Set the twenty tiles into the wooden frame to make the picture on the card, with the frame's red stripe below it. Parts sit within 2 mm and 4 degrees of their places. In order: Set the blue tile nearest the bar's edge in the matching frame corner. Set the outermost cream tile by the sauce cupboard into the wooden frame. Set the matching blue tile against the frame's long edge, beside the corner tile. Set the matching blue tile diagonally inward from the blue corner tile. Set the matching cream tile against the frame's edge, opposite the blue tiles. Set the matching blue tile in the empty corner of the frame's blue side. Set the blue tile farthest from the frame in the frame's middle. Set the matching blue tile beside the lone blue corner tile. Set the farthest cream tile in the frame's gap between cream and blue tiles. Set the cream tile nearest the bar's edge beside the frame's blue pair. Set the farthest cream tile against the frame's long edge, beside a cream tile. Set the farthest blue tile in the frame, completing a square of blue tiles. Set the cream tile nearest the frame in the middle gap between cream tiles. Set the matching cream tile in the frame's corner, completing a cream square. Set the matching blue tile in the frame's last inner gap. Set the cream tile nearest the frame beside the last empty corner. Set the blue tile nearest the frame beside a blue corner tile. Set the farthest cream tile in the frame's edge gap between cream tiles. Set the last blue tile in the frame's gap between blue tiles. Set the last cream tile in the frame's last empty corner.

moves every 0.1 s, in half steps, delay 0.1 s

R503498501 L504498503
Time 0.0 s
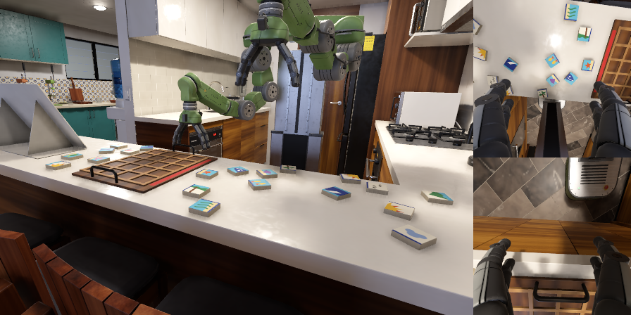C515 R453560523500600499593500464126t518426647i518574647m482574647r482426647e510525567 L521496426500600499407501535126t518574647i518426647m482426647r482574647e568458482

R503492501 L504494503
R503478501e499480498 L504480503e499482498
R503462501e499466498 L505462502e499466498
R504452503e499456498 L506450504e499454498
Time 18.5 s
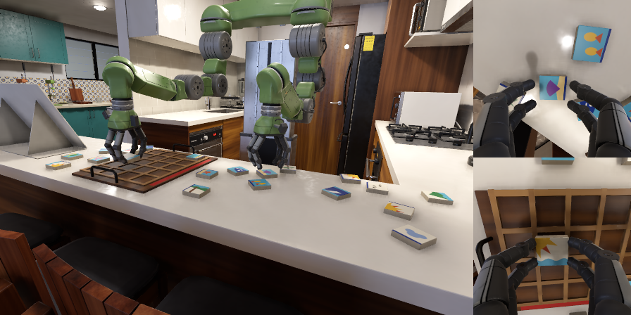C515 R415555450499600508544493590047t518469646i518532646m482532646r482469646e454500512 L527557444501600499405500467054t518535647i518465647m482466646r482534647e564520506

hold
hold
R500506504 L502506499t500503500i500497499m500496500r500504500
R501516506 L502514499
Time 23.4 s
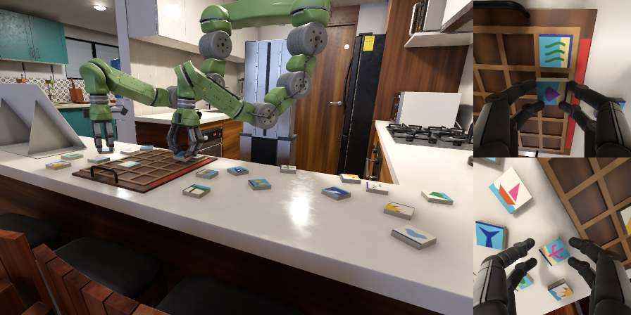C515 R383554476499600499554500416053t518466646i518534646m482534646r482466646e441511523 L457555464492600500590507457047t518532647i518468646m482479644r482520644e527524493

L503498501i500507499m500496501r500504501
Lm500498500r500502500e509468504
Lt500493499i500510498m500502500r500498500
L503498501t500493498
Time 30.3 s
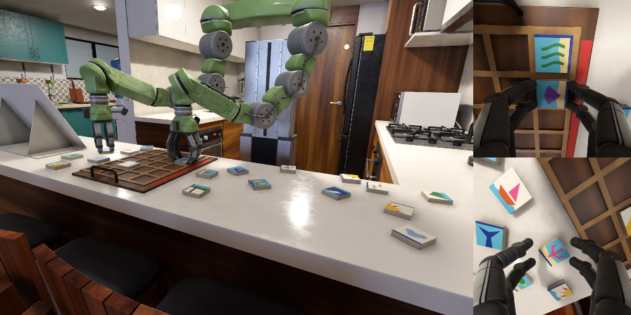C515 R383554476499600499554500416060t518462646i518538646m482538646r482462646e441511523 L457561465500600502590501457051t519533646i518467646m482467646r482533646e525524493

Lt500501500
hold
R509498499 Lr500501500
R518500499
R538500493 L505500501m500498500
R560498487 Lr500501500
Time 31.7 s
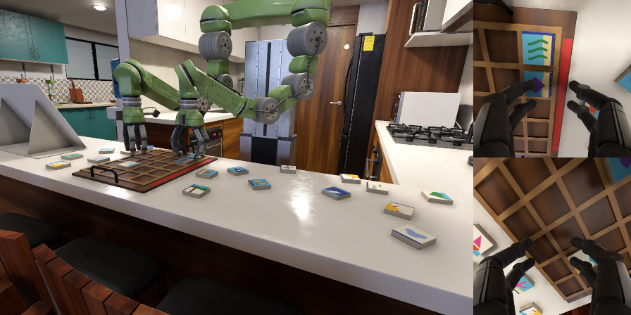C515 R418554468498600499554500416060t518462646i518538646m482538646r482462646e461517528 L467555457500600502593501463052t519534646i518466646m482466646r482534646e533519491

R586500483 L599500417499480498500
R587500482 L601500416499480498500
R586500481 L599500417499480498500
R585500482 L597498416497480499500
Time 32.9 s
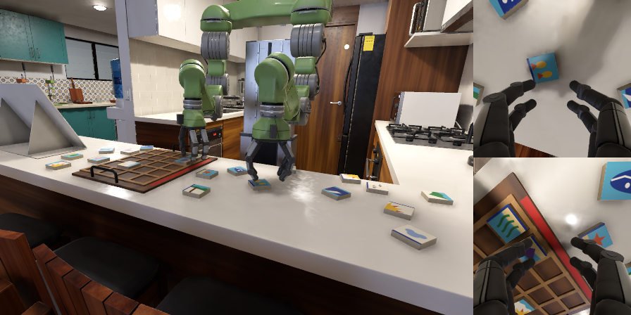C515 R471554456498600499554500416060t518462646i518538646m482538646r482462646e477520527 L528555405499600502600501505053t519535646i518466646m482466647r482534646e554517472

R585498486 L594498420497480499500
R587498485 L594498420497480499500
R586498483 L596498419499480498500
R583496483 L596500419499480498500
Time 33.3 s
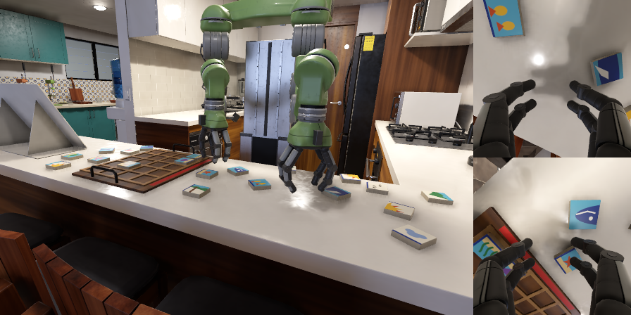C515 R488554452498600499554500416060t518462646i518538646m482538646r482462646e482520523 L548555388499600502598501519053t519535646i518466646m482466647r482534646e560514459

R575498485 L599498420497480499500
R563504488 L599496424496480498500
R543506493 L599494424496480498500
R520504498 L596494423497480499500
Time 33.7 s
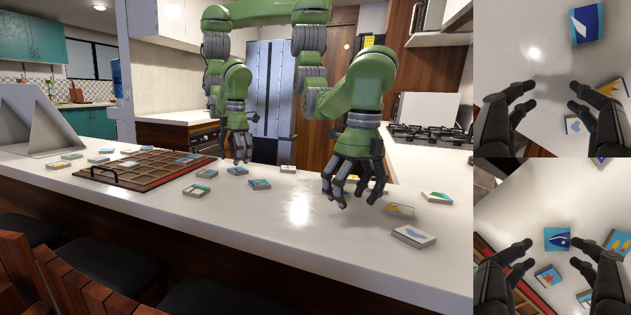C515 R503555448498600500554501416060t518462646i518538646m482538646r482462646e487520519 L569555371499600502594500533053t519535646i518466646m482466647r482534646e569506445

R503502501 L583496429496482500500
L564500440495486499500
R498500504 L539504460496490498500
L518502480
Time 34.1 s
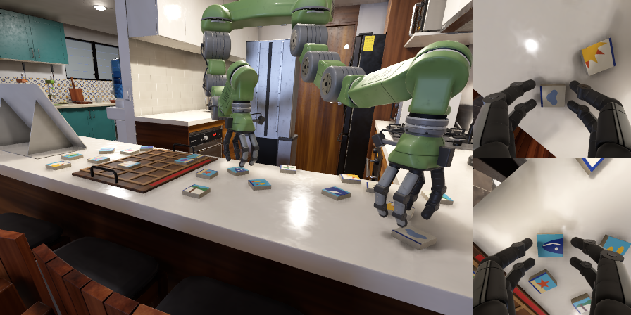C515 R505555448499600499554500416060t518462646i518538646m482538646r482462646e487521518 L585556357499600502590500544053t519535646i518466646m482466647r482534646e576490434

hold
L497498502
hold
hold
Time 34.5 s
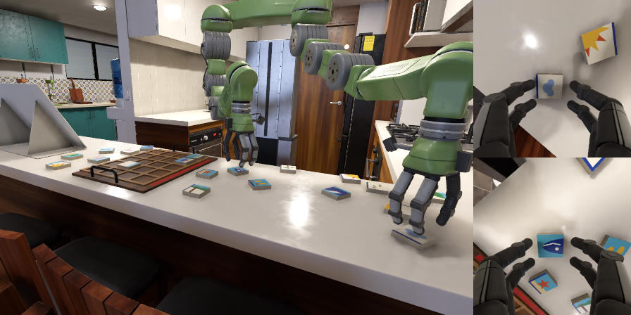C515 R505555448499600499555500416060t518462646i518538646m482538646r482462646e487521519 L587556355500600501589500545053t519535646i518466646m482466647r482534646e576488433

hold
hold
R498498504 L496496505
R496498505 L494496506
L495496508
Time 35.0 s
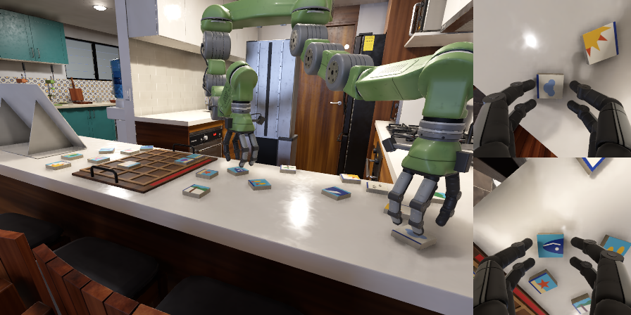C515 R504555448499600499554500416060t518462646i518538646m482538646r482462646e487521519 L586556355500600501589500545053t519535646i518466646m482466647r482534646e576488433

hold
hold
R499500503
R497510502 L499496505
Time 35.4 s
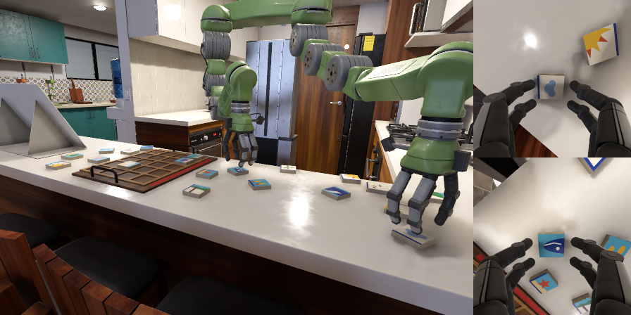C515 R504556448499600499554500416060t518462646i518538646m482538646r482462646e487521519 L586556355500600501589500545053t519535646i518466646m482466647r482534646e576489433

R494518501500502500500
R492526502e496512500
R493528504e495508503
R496524505e499504505
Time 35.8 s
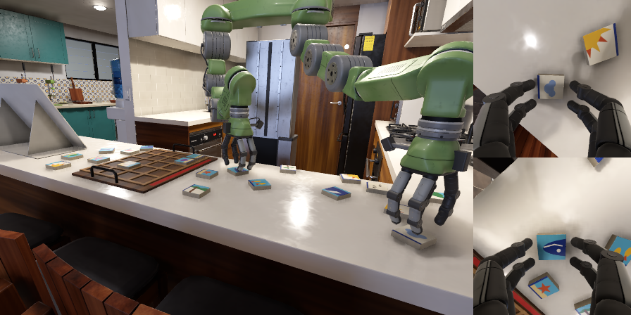C515 R503561448499600500554500416060t518462646i518538646m482538646r482462646e486523519 L586556355500600501589500545053t519535646i518466646m482466647r482534646e576489433

R499516503e499504503
R499508503e500502500
L499498505
hold
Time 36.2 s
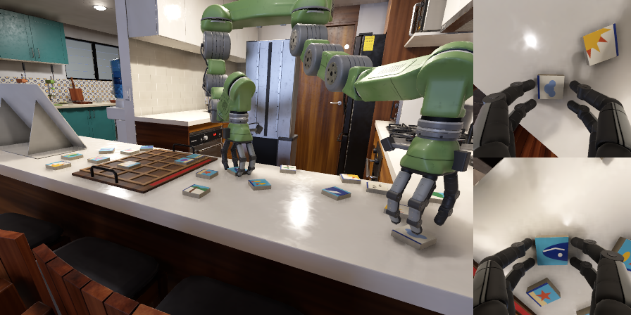C515 R503563448499600499554500416060t518462646i518538646m482538646r482462646e486524520 L586556356500600501589500545053t519535646i518466646m482466647r482534646e576489433

hold
R500498504t500505500i500495500m500495500r500505500
hold
Rt500505500i500495500m500495500
R501496502t500505500i500495500m500495500r500505500
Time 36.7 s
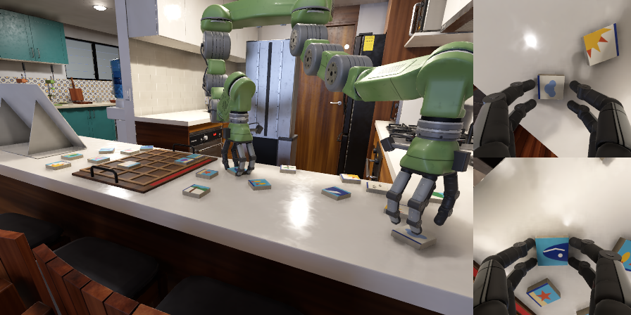C515 R503563448499600499554500416051t518466646i518534646m482534647r482466646e486524520 L586556356500600501589500545053t519535646i518466646m482466647r482534646e576489433

R501488502i500495500m500495500r500505500
R498478504500502500500i500495499m500495499
R483462510500508500500t500506499i500490498m500490498r500509498e495470503 Le501498497
R465452516500516500500t500509498i500486497m500486497r500513497e487458513 Le501500497
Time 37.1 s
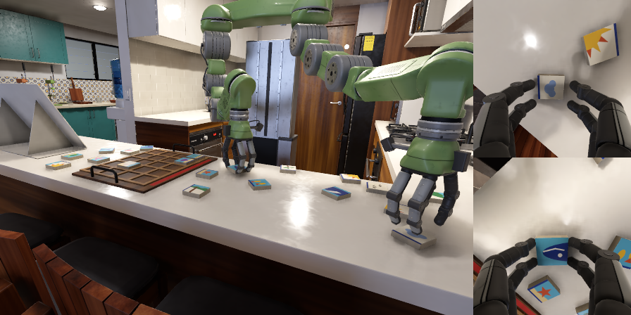C515 R502559449499600499552500414049t518468647i518532646m482532647r482468647e486521521 L586556355500600501589500545053t519535646i518466646m482466647r482534646e576489433

R433464529500530500500e475464529 Le501500497
R403484540500544500500e468478543 Le500498496
R383498547500554500500e465480551 Le501498497
R378500550503558501500e469484549
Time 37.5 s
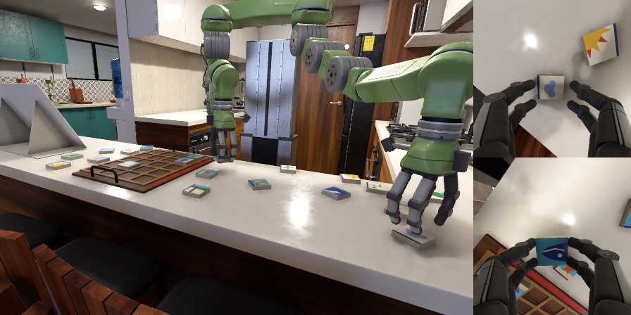C515 R485554455499600499526499403047t518468647i518532646m482531646r482468646e480515530 L586556356500600501589500545053t519535646i518466646m482466647r482534646e576490433

R379500552505560501500e474482539 Le499492498
R379498554508560505500e479480531 Le499496498
R379498552509560506500e479484520
R382498548509558506500e481488507 Le499498498
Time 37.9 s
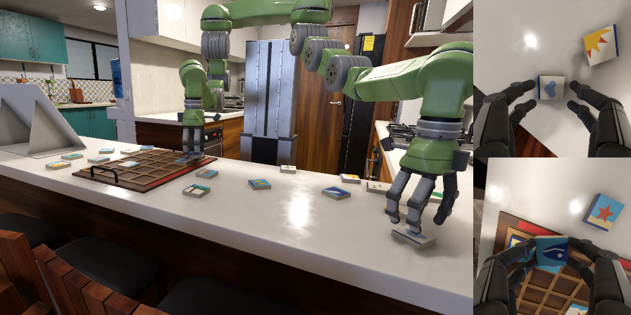C515 R460554466498600504484503401047t518468647i518531646m482531646r482468646e475512537 L586556356500600501589500545053t519535646i518466646m482466647r482534646e576489433

R397500539508548505500
R421504531508538505500
R453502519505522504500
R478502511502510503500
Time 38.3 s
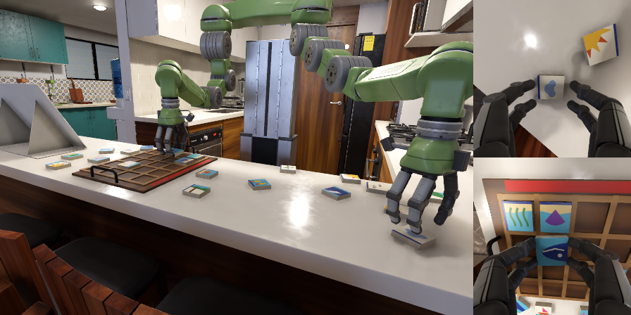C515 R444554472498600509458507410047t518468647i518531646m482531646r482468646e472511537 L586556356500600501589500545053t519535646i518466646m482466647r482534646e576490433

hold
hold
hold
hold
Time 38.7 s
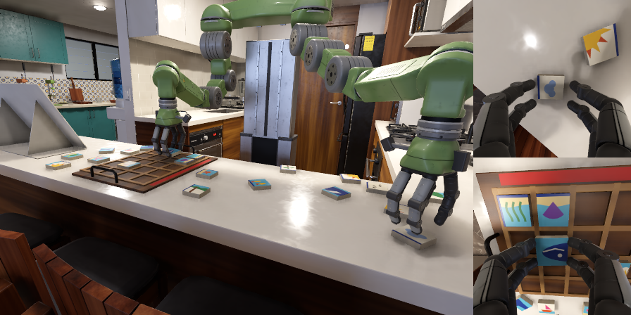C515 R443555472497600509457507410047t518468647i518531646m482531646r482468646e472511537 L586556356500600501589500545053t519535646i518466646m482466647r482534646e576490433

R495508503 L497506502t500503500i500497500m500497499r500503500
R493516504 L497516502i500496500r500504500
R496518505e497502499 L497522502
R498518504 L497522502498498501500m500498500
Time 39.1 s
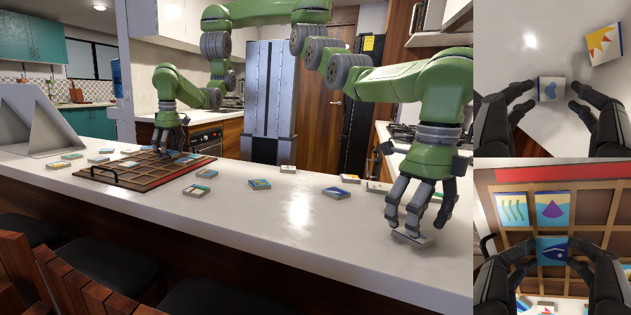C515 R442557472497600509457507410047t518468647i518531646m482531646r482468646e471512537 L585559355500600501589500545058t519537646i518463646m482463646r482537646e576488432

R500516504499500498500 L498520504
R500510504 L500512504
R502504499 L500504504
R502502496 L499500505
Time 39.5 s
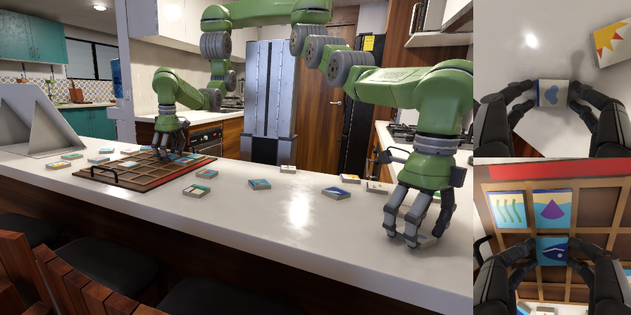C515 R443560472498600509457507410047t518468647i518531646m482531646r482468646e472513538 L585563355499600501589500546059t519537646i518462646m482462646r482538646e576486432

R502506499492500498500
R499508505484500496500
R498506508486500497500
hold
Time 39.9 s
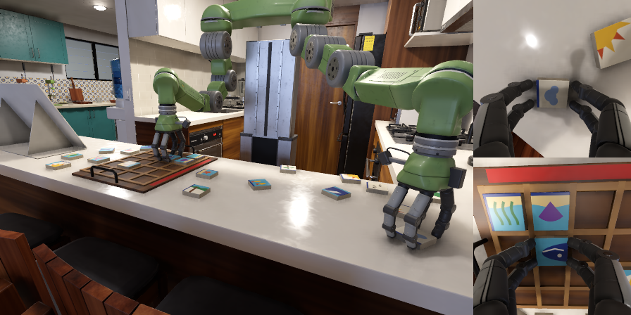C515 R443560472499600501457500410047t518468647i518531646m482531646r482468646e472516541 L585563355499600500589501546059t519537646i518462646m482462646r482538646e576486432

hold
Rt500507498i500491498m500491498r500510498 Lt500497500i500503500m500503500r500497500
Rt500502500i500497500m500497500r500504500 Lt500495500i500505500m500505500r500495500
Rt500499500i500501500m500501500r500499500 Lt500495500
Rt500499500i500501500m500502500r500499500 Lt500495500i500505500m500505500r500495500
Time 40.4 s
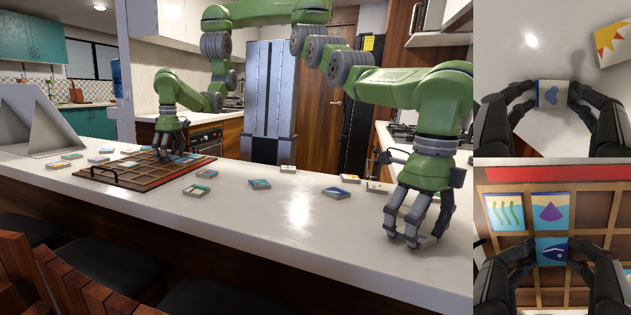C515 R443560472499600501457500410049t518467647i518532646m482531646r482467646e472516541 L585563355499600500589500546053t519534646i518465646m482465646r482535646e576486432

Rt500499500i500502500m500502500r500498500 Lt500496500i500505500m500505500r500496500
Ri500501500r500499500 Lt500499500i500502500m500502500r500499500
Lt500495499i500507499m500507499r500494499
Ri500501500 L499498505t500492498i500512497m500512497r500488498
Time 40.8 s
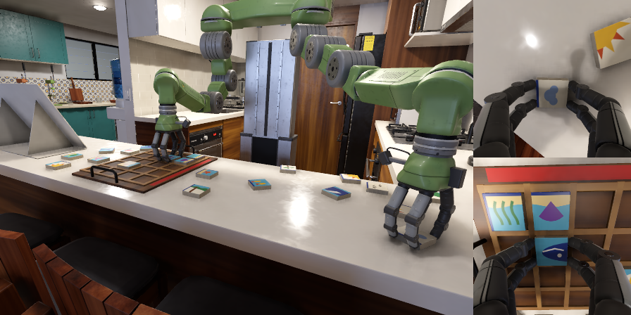C515 R443560472499600501457500410051t518466647i518533646m482532646r482466646e472516541 L585563355499600500589501546049t519533647i518467647m482467647r482533646e576486432

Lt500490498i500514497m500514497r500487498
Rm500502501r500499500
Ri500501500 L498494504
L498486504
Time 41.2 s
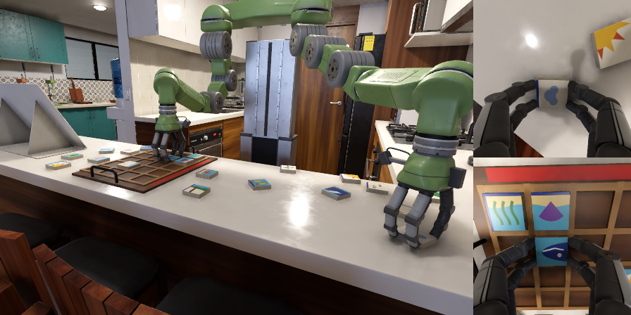C515 R443560472499600501457500410052t518466647i518533646m482532646r482465646e472516541 L585563355499600500589500546047t519531646i518468646m482468646r482531646e576486432

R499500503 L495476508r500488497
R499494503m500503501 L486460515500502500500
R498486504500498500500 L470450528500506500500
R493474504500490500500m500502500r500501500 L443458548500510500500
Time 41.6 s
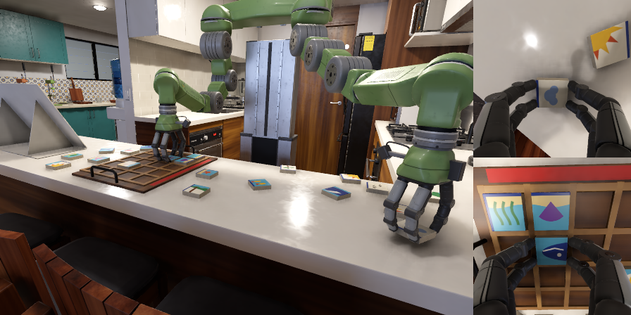C515 R443560472499600501457500410052t518466647i518534646m482534647r482465646e472516541 L584558356499600500589501545047t519531646i518468646m482468646r482531646e574495435

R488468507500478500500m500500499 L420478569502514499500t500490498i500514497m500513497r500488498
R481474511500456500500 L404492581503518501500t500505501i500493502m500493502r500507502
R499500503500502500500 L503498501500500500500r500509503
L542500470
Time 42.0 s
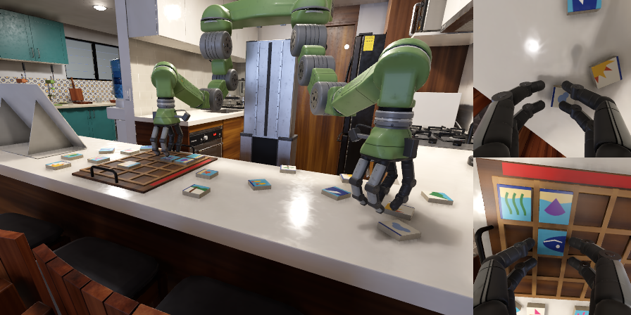C515 R440555473499600501475500403052t518466647i518534646m482534646r482466646e472513541 L568554369499600500593501536032t519525645i518477645m482477645r482523645e569507443

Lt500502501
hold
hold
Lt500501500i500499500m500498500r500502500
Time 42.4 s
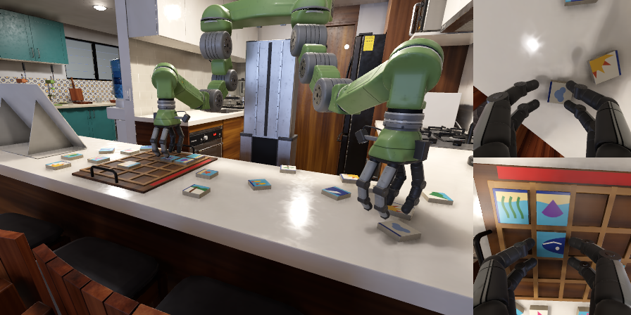C515 R442556472499600501463500407052t518466647i518534646m482534646r482466646e472514540 L576554363499600500592501540042t519529647i518471646m482471646r482529647e571504441

Lt500507500i500493500m500493500r500507500
Lt500509500i500491500m500491500r500509500
hold
hold
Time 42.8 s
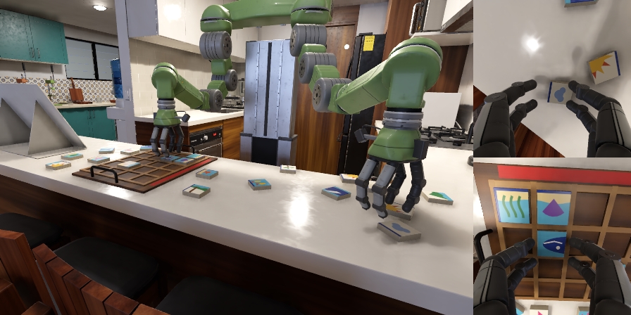C515 R442556472499600501463500407052t518466647i518534646m482534646r482466646e472514540 L575553363500600500592500540055t519536647i518465646m482465646r482535647e571503441

hold
L499498503
L504498500500502500500
L512500497500508500500
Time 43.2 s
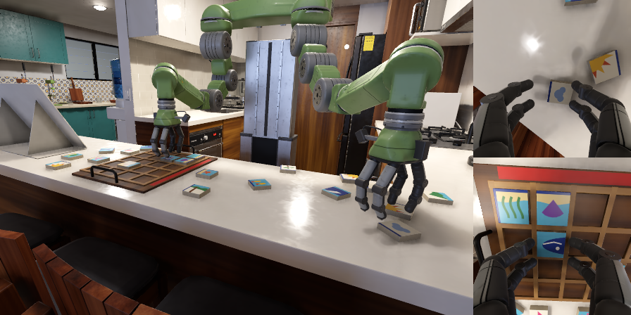C515 R442556472499600501463500407052t518466647i518534646m482534646r482466646e472514540 L576554363500600500592500540059t519538647i518462646m482462646r482538647e571503440

L522506494500512500500
L528510492500516500500
L524508493500514500500
L514502496
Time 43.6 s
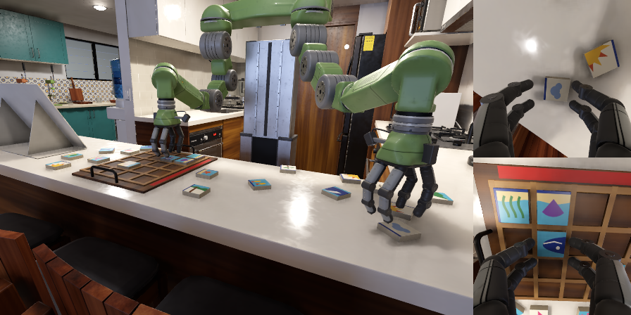C515 R442556472499600501463500407052t518466647i518534646m482534646r482466646e472514540 L580556361499600501595500531060t519538647i518462646m482462646r482538647e573500438

hold
hold
hold
hold
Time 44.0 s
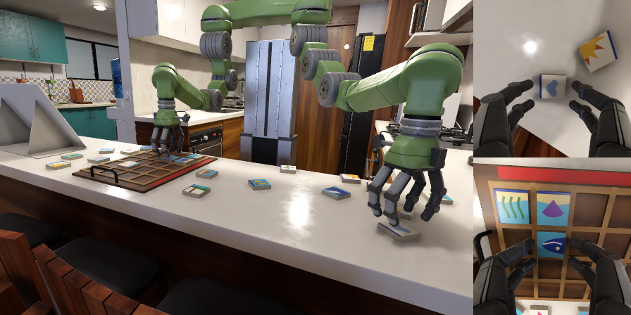C515 R442556472499600501463500407052t518466647i518534646m482534646r482466646e472514540 L581556360499600500595500530060t519538647i518462646m482462646r482538647e574500438

L500508504500502500500
L502518503
L501526502
L501526502498502501500
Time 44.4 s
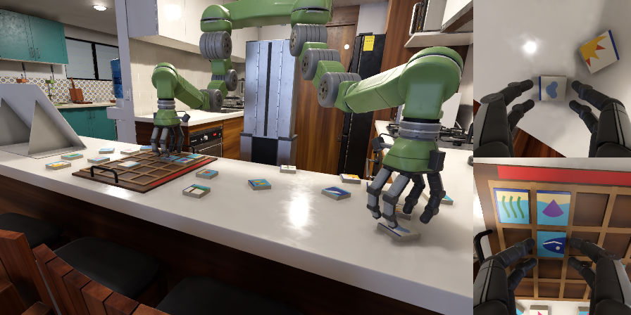C515 R442556472499600501463500407052t518466647i518534646m482534646r482466646e472514540 L581559360499600501596500529060t519538647i518462646m482462646r482538647e574500438

L499524505
L499518505
hold
hold
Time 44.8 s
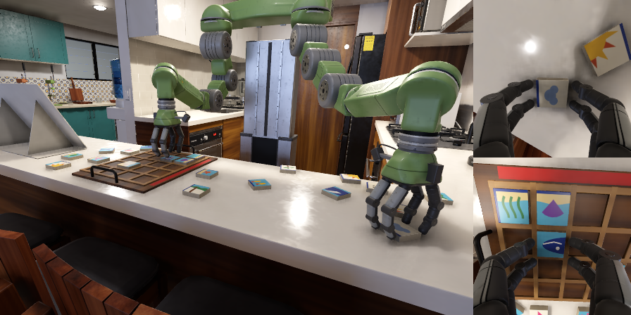C515 R442556472499600501463500407052t518466647i518534646m482534646r482466646e472514540 L581564360499600500596501528060t519538647i518462646m482462646r482538647e574500438

hold
L500498504
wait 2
R499498503t500496500i500504501m500504501r500496501 Lt500495500i500505500m500505500r500495500
R498496504500498500500
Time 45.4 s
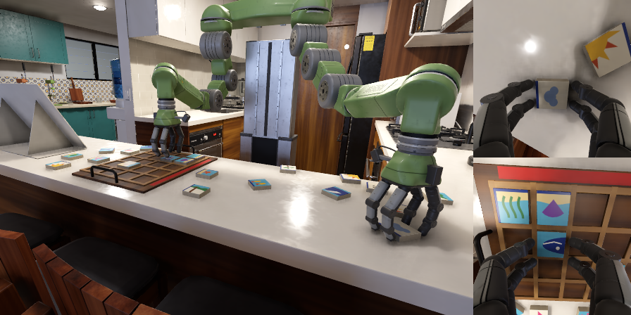C515 R442556472499600501463500407054t518465647i518535646m482535646r482465646e472514540 L582564360499600500596501528058t519537647i518463646m482463646r482537647e574501439

R492490507500494500500m500503500r500497500 L500496504t500495500m500505500r500495500
R485488509500488500500i500502500 L500494504t500495500i500505500m500505500r500495500
R471490513500476500500 L500486504t500499500i500501500m500501500r500499500
R455496518498464501500 L498474504t500496499i500505499m500505499r500495499
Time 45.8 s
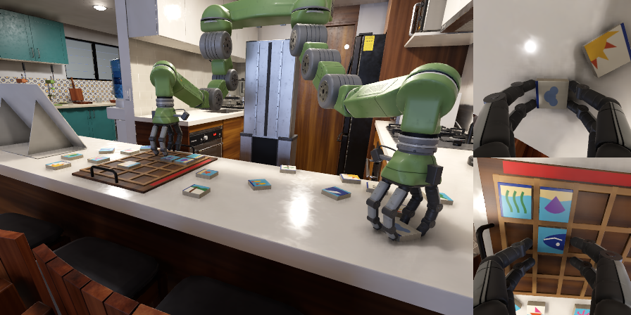C515 R439554473499600501472501404060t518462647i518538647m482538647r482462647e471512540 L582563361499600500596501528050t519532647i518467647m482467647r482533647e574501439

R448498522498456501500 L484458512t500493498i500511498m500511498r500489498
R447498525500452500500 L469452526500504500500t500490498i500514497m500514497r500486497
R448498527500452500500 L440462548500510500500
R449498528498452501500 L415478568502512499500
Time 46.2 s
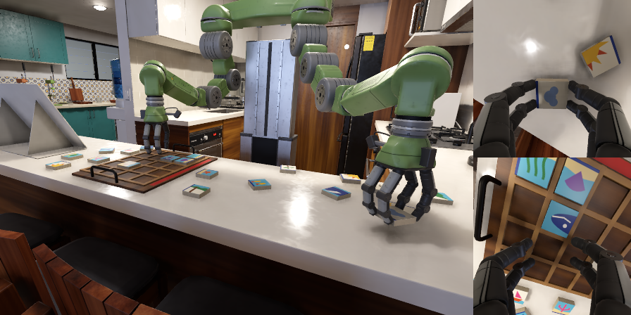C515 R428554477499600500504500400061t518462647i518538647m482538646r482462646e469510541 L576555365499600499597501525047t519531646i518468646m482468646r482531646e571506442

R451498532498452501500 L401492583502514499500
R454498532500452500500 L398496587503516501500
R455498534500454500500e487504498 L398496590503516501500e475526532
R456500536501454502500 L395494589503516501500
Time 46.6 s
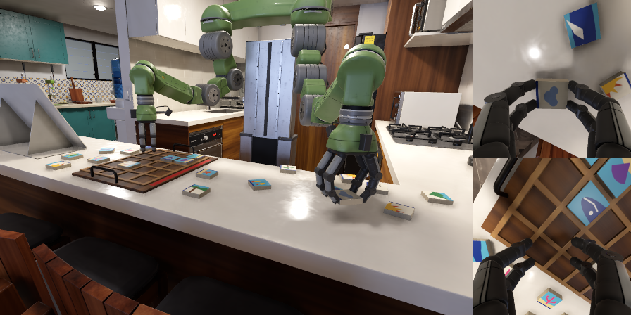C515 R419554484500600499537499407061t518462647i518538647m482538646r482462646e467508541 L556554381499600500599501515047t519531647i518468646m482468646r482531646e562517455

R456500536501452502500 L393494590502516499500
R458502539501452502500 L393498590503518501500
R461500540498452501500 L393496590503516501500
R462500542498452501500 L393500590503516501500
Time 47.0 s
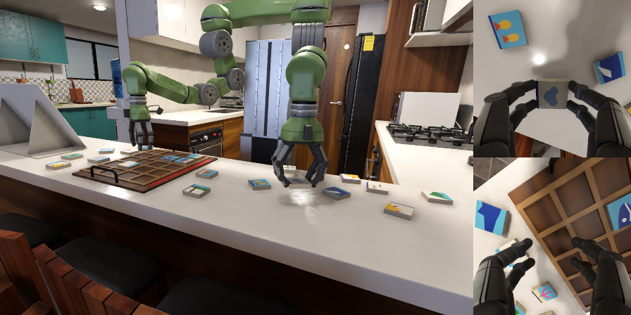C515 R410554491500600499566499425061t518462647i518538647m482538646r482462646e466507542 L534553399500600500600500504047t519531647i518468646m482468646r482531646e554518469

R461498540501452502500e487512501 L395502589503516501500
R464500538501454502500 L398502587503518501500
R470498532500462500500 L398500587501518502500
R480496529500470500500e492502502 L398498590501516502500
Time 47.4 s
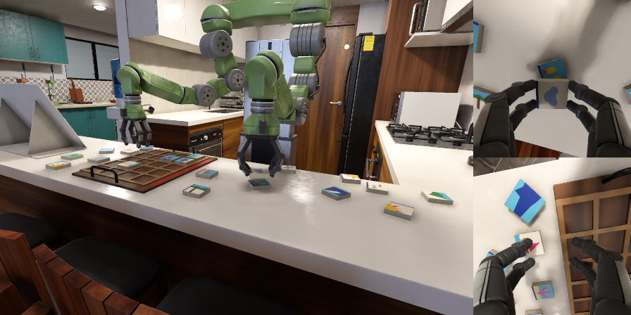C515 R402554498500600498586499450061t518462647i518538647m482538646r482462646e463508543 L512553417500600500600500492047t519531647i518468646m482468646r482531646e549518480

R488496519501482502500 L397498588503516501500
R496496509 L396496586503516501500
L396498586501516502500
R503498501500500500500 L397500588501516502500
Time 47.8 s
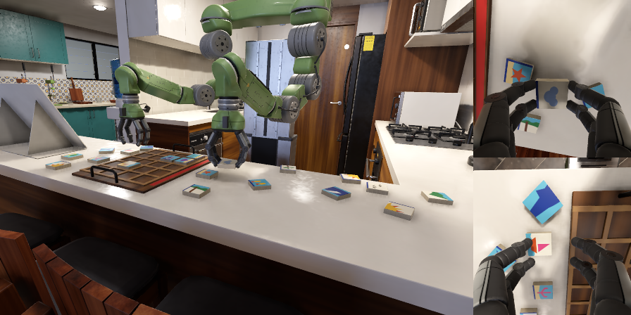C515 R400554501500600499590500457061t518462647i518538647m482538646r482462646e463509543 L491552434500600500598500481047t519531647i518468646m482468646r482531646e542518486

L397498585501516502500
L399494584499516503500
L399494584499516505500
L397496585501516509500
